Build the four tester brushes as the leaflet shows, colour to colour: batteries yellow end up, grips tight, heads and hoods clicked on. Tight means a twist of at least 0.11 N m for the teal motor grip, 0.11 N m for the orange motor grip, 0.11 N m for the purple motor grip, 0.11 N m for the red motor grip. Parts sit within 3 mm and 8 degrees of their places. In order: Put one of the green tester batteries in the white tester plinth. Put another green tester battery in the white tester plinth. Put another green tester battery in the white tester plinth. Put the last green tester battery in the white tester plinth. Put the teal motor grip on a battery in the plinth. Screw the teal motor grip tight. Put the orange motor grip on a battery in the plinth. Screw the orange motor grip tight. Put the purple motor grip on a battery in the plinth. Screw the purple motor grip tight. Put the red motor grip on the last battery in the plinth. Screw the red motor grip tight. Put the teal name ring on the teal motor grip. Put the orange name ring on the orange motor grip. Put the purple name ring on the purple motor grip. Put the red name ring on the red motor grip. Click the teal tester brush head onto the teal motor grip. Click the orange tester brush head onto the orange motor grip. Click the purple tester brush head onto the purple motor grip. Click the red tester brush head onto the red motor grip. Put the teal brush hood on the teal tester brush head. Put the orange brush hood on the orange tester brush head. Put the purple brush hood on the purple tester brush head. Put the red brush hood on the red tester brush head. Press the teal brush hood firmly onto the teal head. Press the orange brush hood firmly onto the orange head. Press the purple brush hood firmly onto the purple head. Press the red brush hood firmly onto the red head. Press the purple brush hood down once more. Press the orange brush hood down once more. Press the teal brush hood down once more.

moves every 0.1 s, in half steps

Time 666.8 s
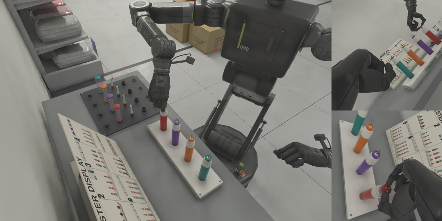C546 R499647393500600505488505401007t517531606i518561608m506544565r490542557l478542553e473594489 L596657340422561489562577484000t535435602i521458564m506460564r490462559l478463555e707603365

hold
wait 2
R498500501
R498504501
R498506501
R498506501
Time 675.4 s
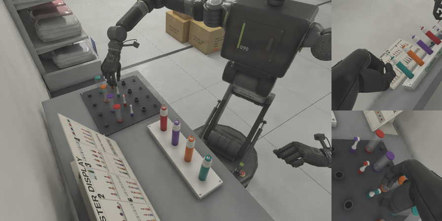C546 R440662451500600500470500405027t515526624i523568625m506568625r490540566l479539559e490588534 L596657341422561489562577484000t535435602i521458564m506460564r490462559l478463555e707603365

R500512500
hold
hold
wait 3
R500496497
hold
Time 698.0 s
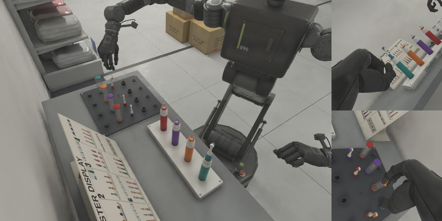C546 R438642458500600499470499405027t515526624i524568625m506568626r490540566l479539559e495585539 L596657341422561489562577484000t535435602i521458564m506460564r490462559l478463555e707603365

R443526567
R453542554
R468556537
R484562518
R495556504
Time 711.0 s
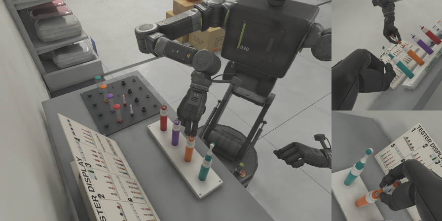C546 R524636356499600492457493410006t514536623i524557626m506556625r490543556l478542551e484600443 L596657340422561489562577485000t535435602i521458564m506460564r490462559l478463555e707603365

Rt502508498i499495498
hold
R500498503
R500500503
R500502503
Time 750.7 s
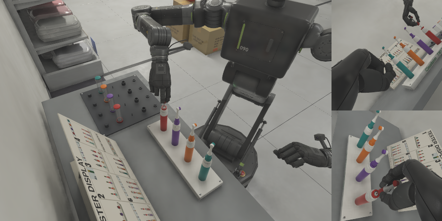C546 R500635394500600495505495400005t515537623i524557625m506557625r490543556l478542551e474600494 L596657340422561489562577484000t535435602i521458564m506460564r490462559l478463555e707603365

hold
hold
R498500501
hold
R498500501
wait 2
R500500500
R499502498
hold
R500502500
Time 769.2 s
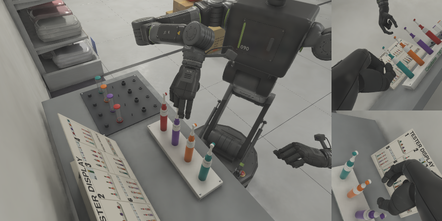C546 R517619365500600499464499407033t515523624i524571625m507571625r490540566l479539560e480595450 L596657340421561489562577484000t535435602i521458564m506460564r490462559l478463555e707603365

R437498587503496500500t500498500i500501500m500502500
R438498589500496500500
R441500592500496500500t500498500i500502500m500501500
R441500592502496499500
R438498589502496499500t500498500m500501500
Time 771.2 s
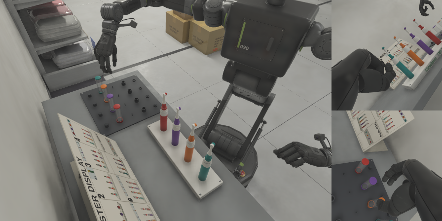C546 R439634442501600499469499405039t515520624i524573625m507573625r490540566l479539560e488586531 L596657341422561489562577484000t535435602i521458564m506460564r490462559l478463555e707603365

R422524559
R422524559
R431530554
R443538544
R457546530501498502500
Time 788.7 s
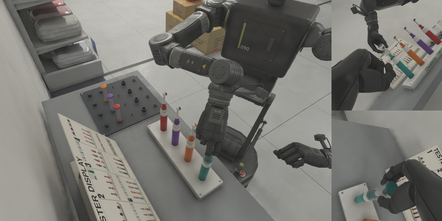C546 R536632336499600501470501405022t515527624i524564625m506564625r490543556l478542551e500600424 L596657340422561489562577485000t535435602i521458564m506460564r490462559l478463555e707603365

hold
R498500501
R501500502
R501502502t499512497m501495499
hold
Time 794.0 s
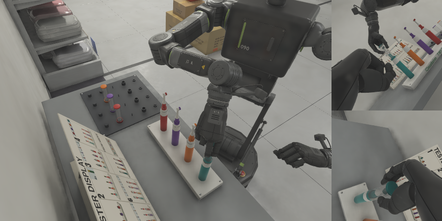C546 R536633336499600501470501405025t515525624i524565625m507565626r490543556l478542551e499600424 L596657340422561489562577484000t535435602i521458564m506460564r490462559l478463555e706603365

Rt500498500i500502500m500502500
Rt500498500i500503500m500502500
Rt500495500i500507500m500507500r500499501l500499501
Rt500494500i500507500m500508500r500497503l500500503
Rt500496500r500498506l500499504
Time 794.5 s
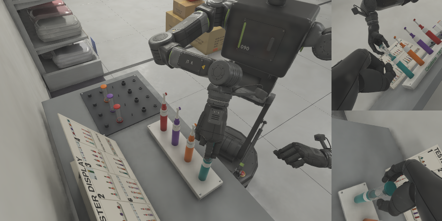C546 R536632336499600501470501405038t515520624i524573625m507573626r490540558l478542553e499600424 L596657340422561489562577485000t535435602i521458564m506460564r490462559l478463555e706603365

Rt500499500l501497504
Rr500500503l501498504
Rr500500502l501499504
Rr500500502l500500502
Rr500500502l500500502
Rr500500502
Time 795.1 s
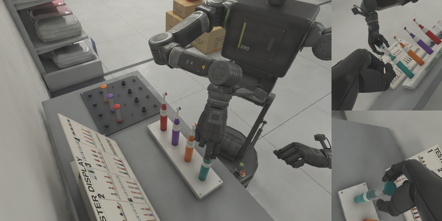C546 R536632336499600501470501405040t515520624i524574625m507575626r490540565l478539559e499600424 L596657340422561489562577485000t535435602i521458564m506460564r490462559l478463555e706603365

Rr500500502
R500490503
R501480502
R501466502
R500460503
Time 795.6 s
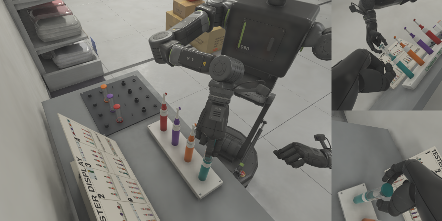C546 R536628336499600501470501405040t515520624i524574625m507575626r490540566l479539560e500598424 L596657340422561489562577485000t535435602i521458564m506460564r490462559l478463555e706603365

R500450503
R495446507
R480456526
R462474549
R448488569e447498556
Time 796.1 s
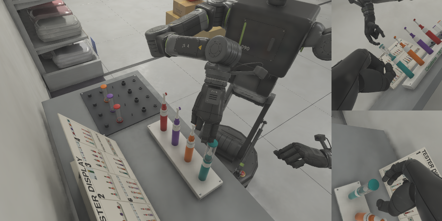C546 R531618343499600501470500405040t515520624i524574625m507575626r490540566l479539560e496594426 L596657340421561489562577485000t535435602i521458564m506460564r490462559l478463555e706603365

R442494578e443502570
R439498581e445508575
R439500583e450510582
R437504585e453512588
R437498585e456506592
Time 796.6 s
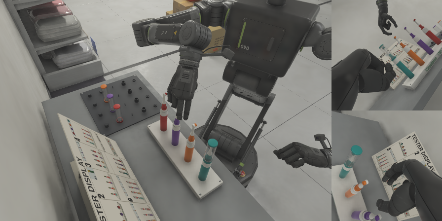C546 R515618364499600500470500405040t515520624i524574625m507575626r490540566l479539560e482596447 L596657340421561489562577484000t535435602i521458564m506460564r490462559l478463555e706602365

R437498585500500500500
R437496587499500498500
R439498586
R439498586
R436498586
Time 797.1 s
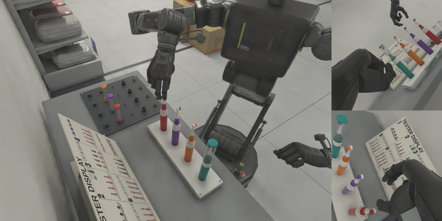C546 R499618386499600499470499405040t515520624i524574625m507575626r490540566l479539560e474597474 L596657340421561489562577484000t535435602i521458564m506460564r490462559l478463555e707603365

R431498587
R429504584
R428512579
R426518568
R421522562
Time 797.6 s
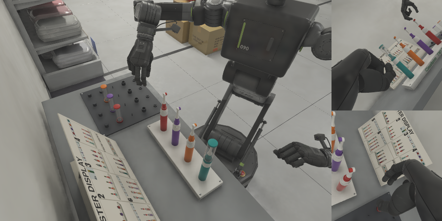C546 R480621406500600500470500405040t515520624i524574625m507575626r490540566l479539560e475596502 L596657340421561489562577484000t535435602i521458564m506460564r490462559l478463555e707603365

R416526558
R413530558
R412532556
R416532555
R416532558
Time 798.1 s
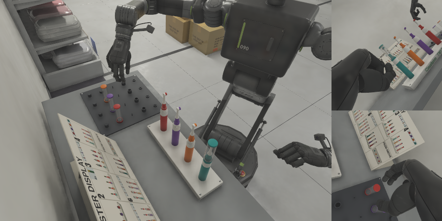C546 R457629421500600500470500405040t515520624i524574625m507575626r490540566l479539560e481593519 L596657340422561489562577484000t535435602i521458564m506460564r490462559l478463555e707603365

R417530560
R417530560
R419530559500500500500
R423530555
R430530550
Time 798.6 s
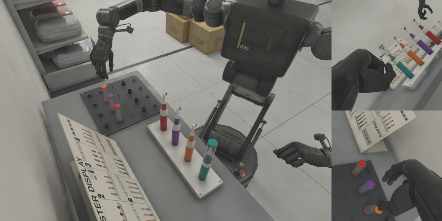C546 R436637436500600500470500405040t515520624i524574625m507575626r490540566l479539560e484590525 L596657341422561489562577484000t535435602i521458564m506460564r490462559l478463555e707603365

R440536541
R454544529
R470550517
R484552508
R496546501
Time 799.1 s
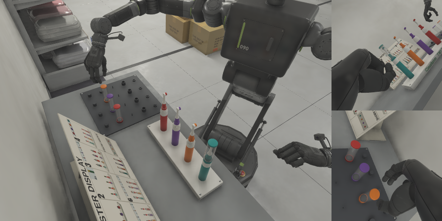C546 R427650442500600500470500405040t515520624i524574625m507575626r490540566l479539560e484593523 L596657341422561489562577484000t535435602i521458564m506460564r490462559l478463555e707603365

R500538500
R502526499
R502518499
R500508497
hold
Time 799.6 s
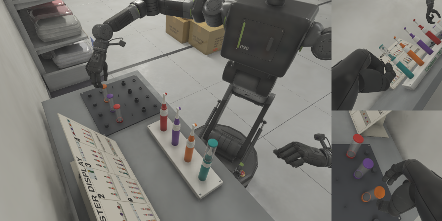C546 R427655442500600500470500405040t515520624i524574625m507575626r490540566l479539560e483594523 L596657341422561489562577484000t535435602i521458564m506460564r490462559l478463555e707603365

hold
R500498500
hold
R500504500
R500510500
R502518499
R502522499
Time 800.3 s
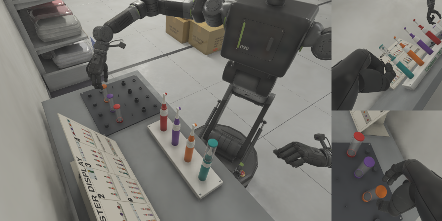C546 R427658442500600500470500405040t515520624i524574625m507575626r490540566l479539560e483594522 L596657341422561489562577484000t535435602i521458564m506460564r490462559l478463555e707603365

R502524499
R500526497
R502526499e498500494
R501524502
R500518500
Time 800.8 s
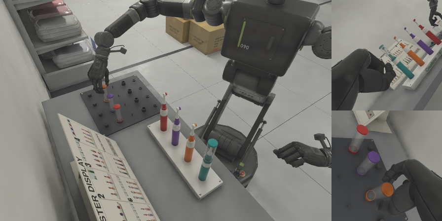C546 R427665442500600500470500405040t515520624i524574625m507575626r490540566l479539560e483595521 L596657340422561489562577484000t535435602i521458564m506460564r490462559l478463555e706602365

R502522499
R500514497
R500510500
hold
hold
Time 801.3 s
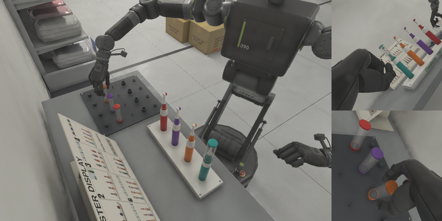C546 R427668442500600500470500405040t515520624i524574625m507575626r490540566l479539560e482597520 L596657341422561489562577484000t535435602i521458564m506460564r490462559l478463555e706603365

hold
hold
R500498497
R501498494
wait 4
R500498503t500503500i500497500m500497500
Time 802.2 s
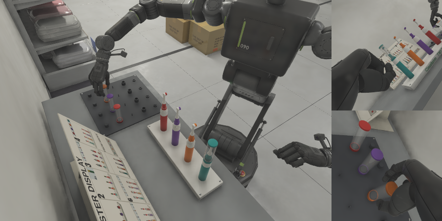C546 R427668441500600500470500405040t515520624i524574625m507574626r490540566l479539560e482597520 L596657340422561489562577484000t535435602i521458564m506460564r490462559l478463555e706602365

Rt500505500i500495500m500494500
Ri500495500
Rt500504500i500495500m500494500
Rt500504500i500495500m500494500
Rt500504500i500495500m500494500
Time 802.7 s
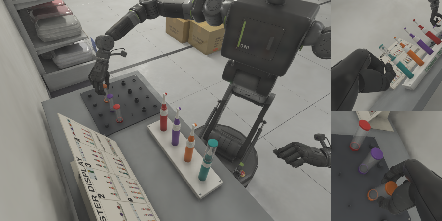C546 R427668442500600500470500405026t515526624i524566625m507566626r490540566l479539560e482597520 L596657340422561489562577484000t535435602i521458564m506460564r490462559l478463555e706602365

Rt500499500i500495500m500499500
Rt500503500i500499500m499497499
Rt501511498i499497499m499495498r500501498l500500498
Rt502517496i499495498m499492497r500500497l501500497
Rt501513496m500494497r500500497
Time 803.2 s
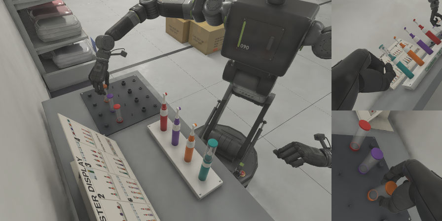C546 R427668442500600500470500405023t515527624i524565625m506564626r490540564l479539557e482597520 L596657341422561489562577484000t535435602i521458564m506460564r490462559l478463555e706602365

Rt501513496i499493498m500492497r500500497l501501497
Rt500512497r500500497
Rr500500497l500500498
Rt500513497r500500497l500500498
hold
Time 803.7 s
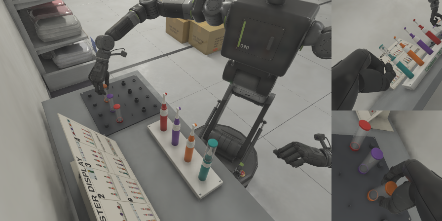C546 R427668442500600500470500405023t515527624i523564625m506564625r490540559l479540554e482597520 L596657341422561489562577484000t535435602i521458564m506460564r490462559l478463555e706602365

R499496498m500493498r500501497l500501498
R499494498
R502490499
R503486500r499501499l500501499
R500482500
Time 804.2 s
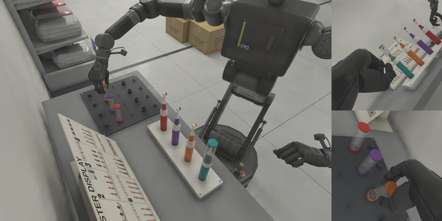C546 R427666442500600500470500405023t515527624i523564625m506564626r490542557l478541552e483596521 L596657340422561489562577484000t535435602i521458564m506460564r490462559l478463555e706602365

R502482499
R502484499r500502499
R500484500
R500484500
R502486499
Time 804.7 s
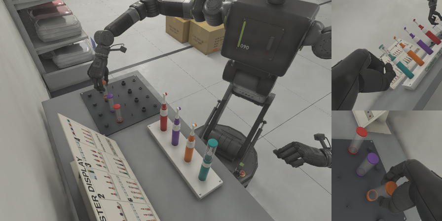C546 R427662442500600500470500405023t515527624i523564625m506564626r490543556l478542551e483595522 L596657341422561489562577484000t535435602i521458564m506460564r490462559l478463555e706602365

hold
hold
hold
R500490500e501506504
R500480500
R500468497
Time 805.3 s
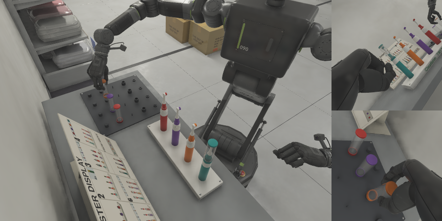C546 R427660442500600500470500405023t515527624i523564625m506564626r490543556l478542551e483595522 L596657341422561489562577485000t535435602i521458564m506460564r490462559l478463555e707603365

R499456498
R499448498
R502438499
R503428497
R506420495
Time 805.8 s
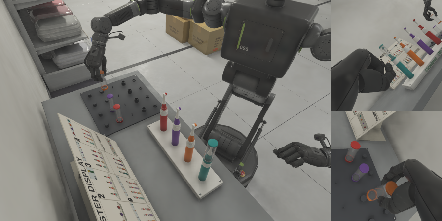C546 R427646442500600500470500405023t515527624i523564625m506564626r490543556l478542551e484593524 L596657341422561489562577484000t535435602i521458564m506460564r490462559l478463555e707603365

R522416482
R543420470
R560432456
R571444447t500514496
R578448444498500501500t500516496i499493498m500492497
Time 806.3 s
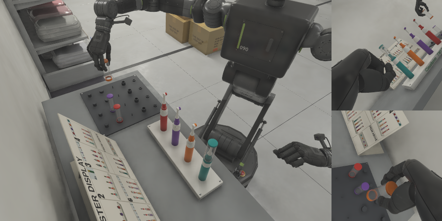C546 R439627433500600500470500405022t515527624i523564625m506564626r490543556l478542551e484591524 L596657341422561489562577484000t535435602i521458564m506460564r490462559l478463555e707603365

R581448444t501517495i499492498m500491496
R579448446t501518495i499491498m500490496
R579448446501500502500
R579446446e478506454
R581446444
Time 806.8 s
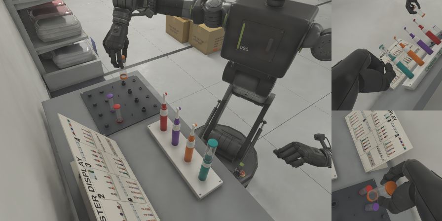C546 R460613420498600500470499405022t514527624i524564626m507564626r490543556l478542551e480593516 L596657340422561489562577484000t535435602i521458564m506460564r490462559l478463555e707603365

R581450441
R579460436
R574476429
R575490424500498500500
R573498422
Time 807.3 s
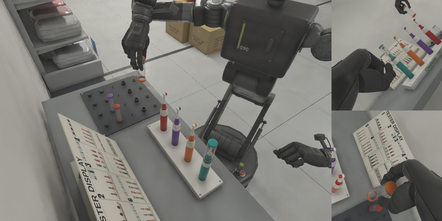C546 R481605402498600500470499405022t514527624i524563626m507564626r490543556l478542551e474594494 L596657340422561489562577484000t535435602i521458564m506460564r490462559l478463555e707603365

R572500421e494496401
R572502421
R572500421
R572500418
R572500418
